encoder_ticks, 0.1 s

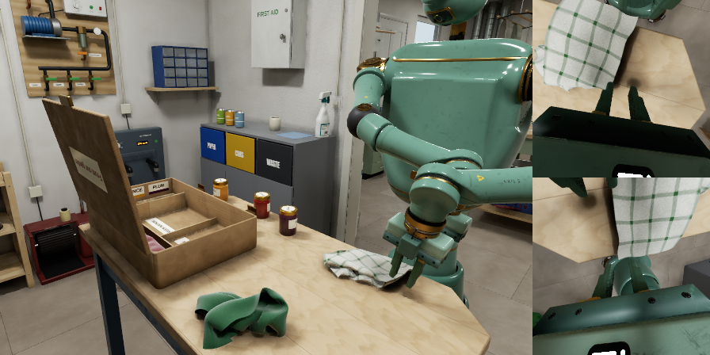R joints 72 -20 -99 58 100 -108 114, 390 129 43, 7 -19 -98, 4 -98 19, 28. L joints 62 27 -70 76 103 -98 -105, 506 138 42, -8 -20 -98, -4 98 -20, 27. Torso joints 388. Base. Camera 1127 390 438, -65 -70 -30, -73 68 1
2862,1816,927,2707,3190,819,3347,28,2754,2359,1250,2910,3216,936,853,27,388,0,0,2048

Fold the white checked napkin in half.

2882,1890,929,2861,3166,832,3351,31,2767,2395,1233,2981,3201,926,975,27,388,0,0,2048
